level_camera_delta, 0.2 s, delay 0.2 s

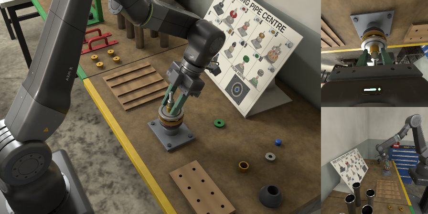R 15 696 726, -44 86 -24, 48 1 -88, 38. Base. Camera 809, -1 69 72, 100 2 0

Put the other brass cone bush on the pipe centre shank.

R530481515500500500504 B500500500
